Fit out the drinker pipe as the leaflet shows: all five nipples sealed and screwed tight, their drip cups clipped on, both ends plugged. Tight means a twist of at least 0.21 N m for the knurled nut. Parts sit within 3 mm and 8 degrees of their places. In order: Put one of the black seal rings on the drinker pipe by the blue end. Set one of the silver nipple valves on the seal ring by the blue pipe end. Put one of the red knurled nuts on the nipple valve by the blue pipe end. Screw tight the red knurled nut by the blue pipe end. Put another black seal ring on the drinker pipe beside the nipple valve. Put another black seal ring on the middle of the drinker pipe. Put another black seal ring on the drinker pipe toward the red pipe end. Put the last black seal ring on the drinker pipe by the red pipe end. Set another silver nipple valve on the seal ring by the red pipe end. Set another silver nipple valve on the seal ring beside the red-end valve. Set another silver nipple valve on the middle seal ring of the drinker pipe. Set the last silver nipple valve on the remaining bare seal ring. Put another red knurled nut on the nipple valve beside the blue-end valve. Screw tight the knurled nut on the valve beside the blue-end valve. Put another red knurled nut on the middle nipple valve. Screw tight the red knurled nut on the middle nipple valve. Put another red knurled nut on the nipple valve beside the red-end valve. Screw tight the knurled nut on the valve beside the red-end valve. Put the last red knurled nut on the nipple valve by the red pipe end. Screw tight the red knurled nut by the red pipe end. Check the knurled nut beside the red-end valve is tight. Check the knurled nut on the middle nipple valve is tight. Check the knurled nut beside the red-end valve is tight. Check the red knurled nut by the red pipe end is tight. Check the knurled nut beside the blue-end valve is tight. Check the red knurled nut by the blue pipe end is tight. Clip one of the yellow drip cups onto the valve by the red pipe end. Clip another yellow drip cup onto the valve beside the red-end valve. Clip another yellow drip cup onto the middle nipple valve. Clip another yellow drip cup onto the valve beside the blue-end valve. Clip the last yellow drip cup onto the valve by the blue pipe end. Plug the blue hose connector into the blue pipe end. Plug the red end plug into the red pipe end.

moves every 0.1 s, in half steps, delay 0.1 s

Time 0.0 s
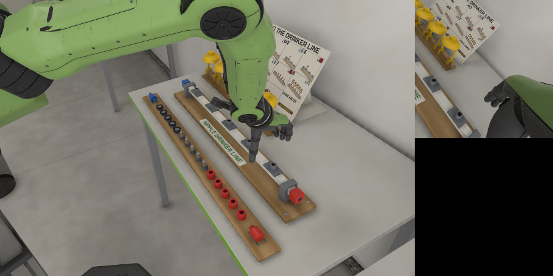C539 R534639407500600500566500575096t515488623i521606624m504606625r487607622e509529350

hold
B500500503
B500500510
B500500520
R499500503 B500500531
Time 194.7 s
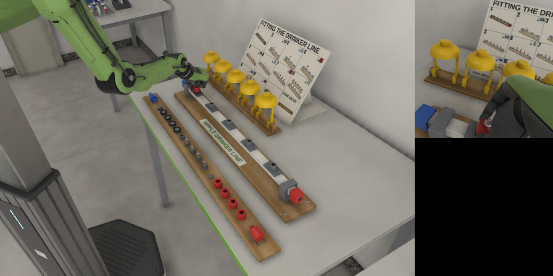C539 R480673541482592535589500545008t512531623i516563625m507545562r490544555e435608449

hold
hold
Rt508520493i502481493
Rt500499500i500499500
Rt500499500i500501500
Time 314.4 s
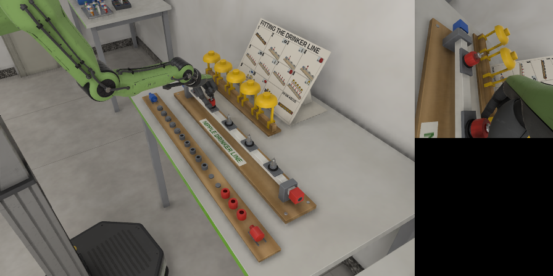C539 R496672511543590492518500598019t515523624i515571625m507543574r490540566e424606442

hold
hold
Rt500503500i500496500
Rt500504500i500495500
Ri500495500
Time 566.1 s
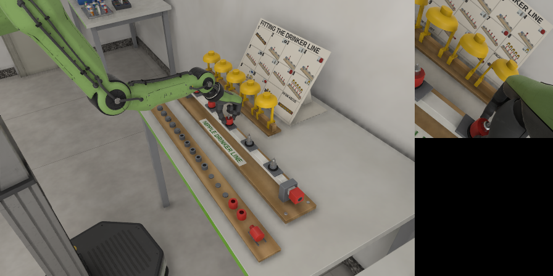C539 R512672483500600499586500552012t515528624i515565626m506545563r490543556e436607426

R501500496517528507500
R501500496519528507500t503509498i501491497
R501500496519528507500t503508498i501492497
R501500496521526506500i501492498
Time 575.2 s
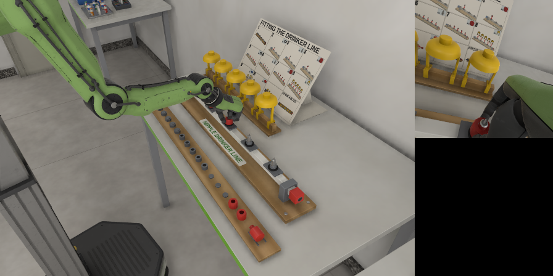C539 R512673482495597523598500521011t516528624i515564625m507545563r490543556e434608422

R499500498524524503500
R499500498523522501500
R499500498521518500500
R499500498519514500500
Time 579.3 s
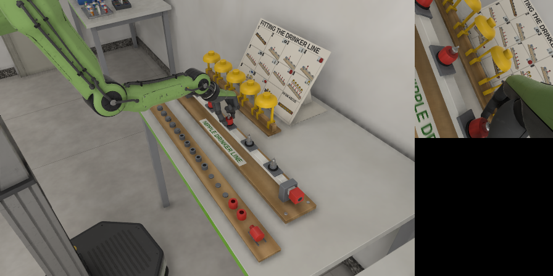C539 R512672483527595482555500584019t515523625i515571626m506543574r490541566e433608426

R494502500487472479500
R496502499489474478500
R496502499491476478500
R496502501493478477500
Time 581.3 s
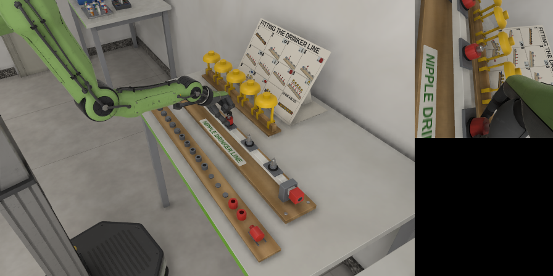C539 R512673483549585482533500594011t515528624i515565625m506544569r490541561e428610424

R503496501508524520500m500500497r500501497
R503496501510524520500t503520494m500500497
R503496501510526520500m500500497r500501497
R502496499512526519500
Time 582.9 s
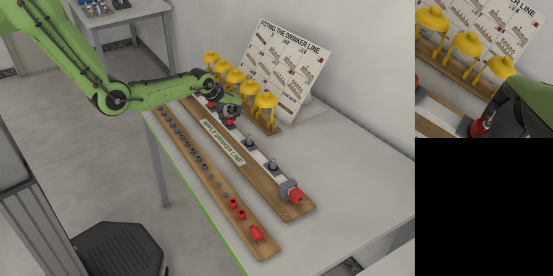C539 R512673483497600503589501545012t514528625i515565626m507545563r490543556e436607425

R501500496519526507500
R501500496519526507500
R501500496521526506500
R501500497521526506500
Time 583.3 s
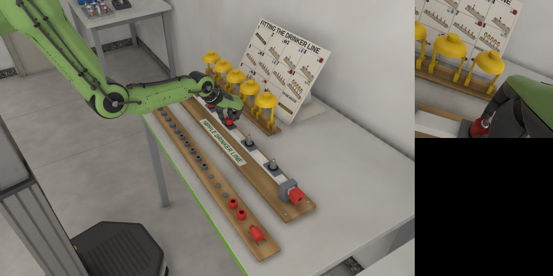C539 R512673483495598518596501527012t515528625i515565626m507545563r490543556e435608423

R499500496522526504500
R499500496524524503500
R499502496523524501500
R499502496523522501500
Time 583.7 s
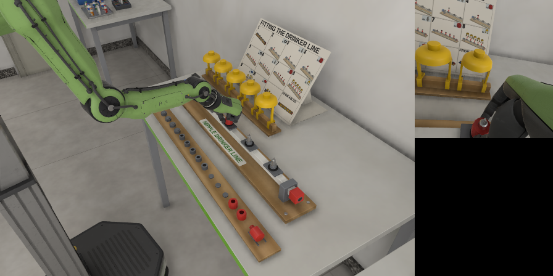C539 R512673482496594534600500510012t515528625i515565626m507545563r490543556e433609420

R499500496521518502500
R499500498519514500500
hold
R500500500504504499500
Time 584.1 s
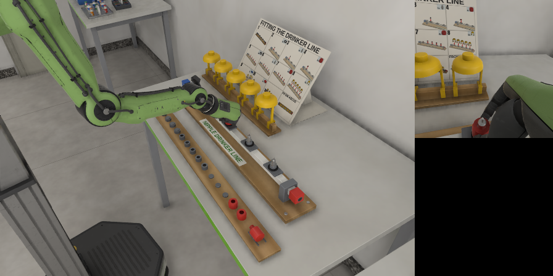C539 R512673482501588547600500497012t515529625i515565626m507545563r490543556e431609418

Rt503512497i501489497
R500500500500500500500t503510497i501491497
Rt502507498i501493498
Rt501502500i500498500
Rt500499500i500501500
Rt500498500i500502500
Rt500497500i500503500
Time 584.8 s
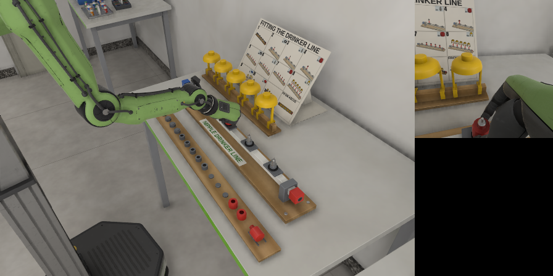C539 R512673482501588548600500497014t514527625i515567626m507545563r490543556e430609417

Rt500496500i500504500
R500500500m500499505r500498504
Rm500499506r500499505
Rt501499500m500500506r500500506
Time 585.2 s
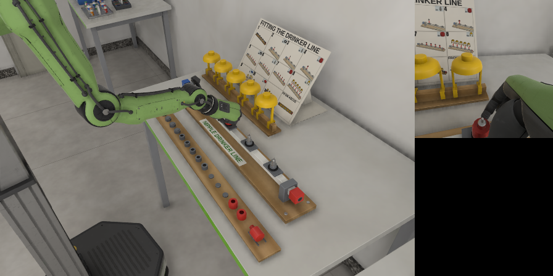C539 R512673482501588548600500497019t514523625i515571626m507544566r490542558e430609417

Rm500500506r500499506
Rm500500505
R501500502492494500500m500499503r500499503
R501498504481486500500m500500502
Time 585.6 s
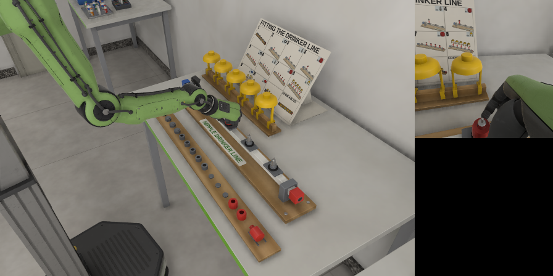C539 R512673482501588547600500497020t515523625i515571626m507544573r490540565e430609417

R502498506475478499500r500500501
R502498506474476498500
R502498506474474498500
R499498504476474497500
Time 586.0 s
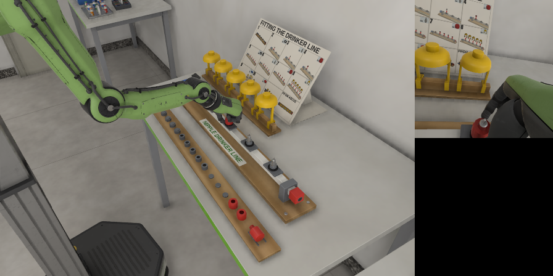C539 R512673482496595531599500512020t515523625i515571626m507544574r490540566e433609420

R499498504476474497500
R499500504477472494500
R500498506479472494500
R497500505479472494500
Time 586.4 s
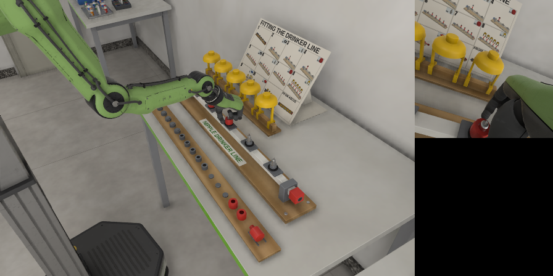C539 R512673483495599514595500531020t515523625i515571626m507544574r490540566e435608423

R499498504481470491500
R499498504482470489500
R497500503482470491500
R497500503482472491500
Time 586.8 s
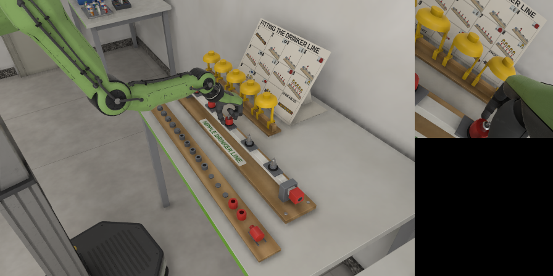C539 R512672483500600500586500550020t515523625i515571626m507544574r490540566e436607425

R497500503484470488500
R496502501486470488500
R494502502485470486500
R494500502485470486500
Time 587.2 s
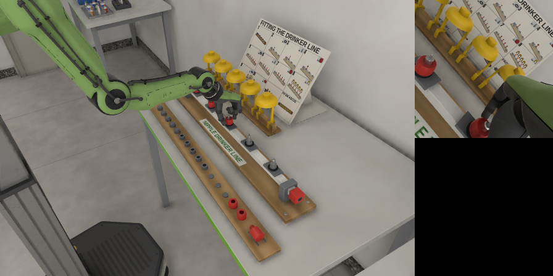C539 R512673483509599489574501567020t515523625i515571626m507544574r490540566e435607426

R496500501487472485500
R496500501486472483500
R496500501488472483500
R496502501488472483500
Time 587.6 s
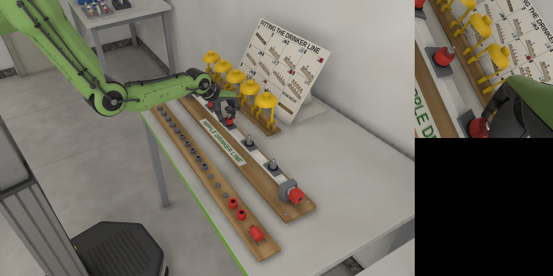C539 R512672483523596483558500581020t515523625i515571626m507544574r490540566e433608426

R496502499488472481500
R496502501489472478500
R494502502491474478500
R494502500491476478500
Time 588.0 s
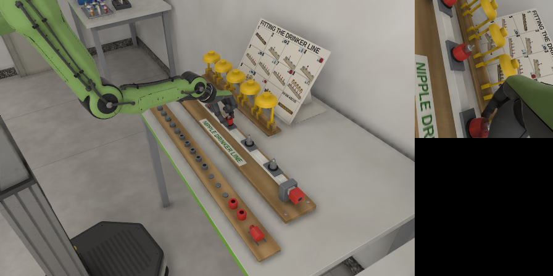C539 R512673483540590481541500591020t515523625i515571626m507544574r490540566e430609425

R496502499492478480500
R496502499494482481500
R496502501496490489500
hold
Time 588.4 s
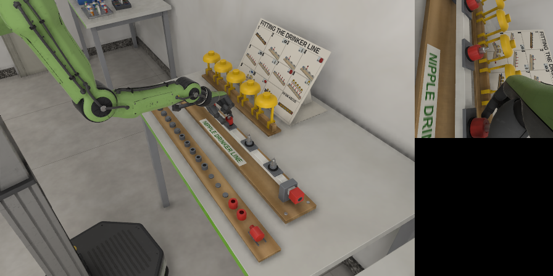C539 R512673483555582484528500596020t515523625i515571626m507544574r490540566e427610423

hold
R500500500500500500500
Rt500505500i500495500
Ri500494500
Rt500505500i500494500
Rt500505500i500496500
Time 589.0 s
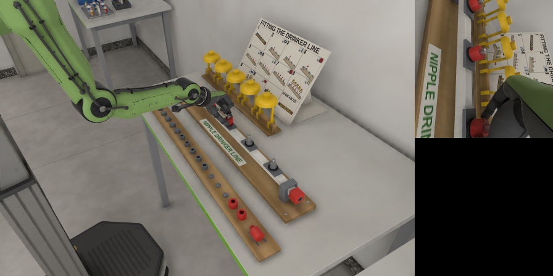C539 R512672483556581484527500596015t515526625i515568626m507544574r490540566e426610423

Rt500504499i501494499
Rt501511497i502487496m500500498r500500498
Rt502518494i503480493m500500497r500500497
Rt502520494i503479493m500500497r500500497
R499500498t502520494m500500497r500500497
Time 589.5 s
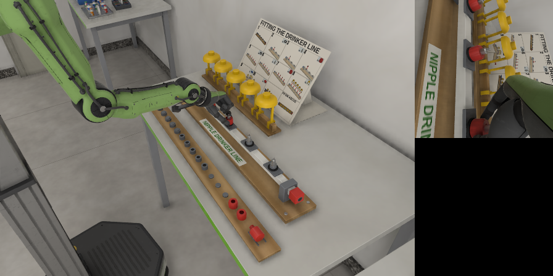C539 R512673483556582484527500596011t515528624i515565625m507544572r490540563e426610423

R502500499502506508500m500500497r500500497
R502500499505514515500m500500497r500500497
R504498499506520521500m500500497r500501497
R504498499509522522500
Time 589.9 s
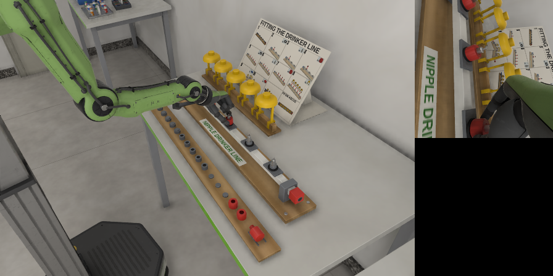C539 R512673483549585482533500594011t515529624i515565625m507544568r490541560e427610424

R504498501509524522500m500500497r500501497
R504498501510524520500
R504500499510526520500m500500497r500501498
R504500499510526520500
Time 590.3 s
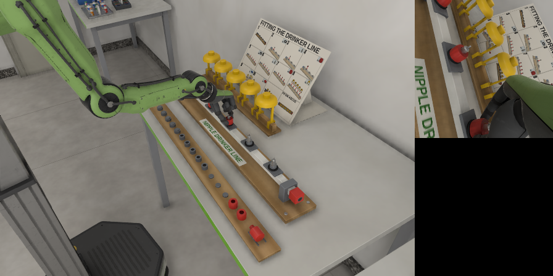C539 R512673483533593482549500587011t515529624i515565625m507544565r490542556e431609425

R504500499512526517500
R504500499512528517500m500501499r500501500
R504500499513528515500
R504500499513528515500
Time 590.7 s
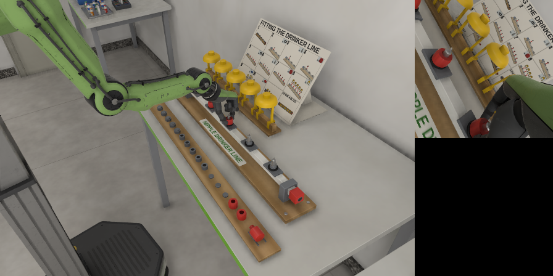C539 R512673483517597485565501576011t515529624i515565625m507545563r490543556e434608426

R504500499513528515500
R504500499514528512500
R503500497516528512500
R503500497516528512500
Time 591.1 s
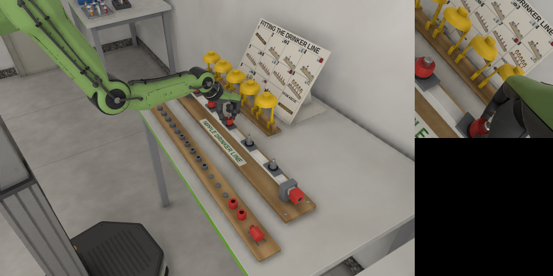C539 R512673483506600493578500562011t515529624i515565625m507545563r490543556e436607427

R503500497516528510500
R501500497516528510500
R501500497518528509500
R503502497518528509500
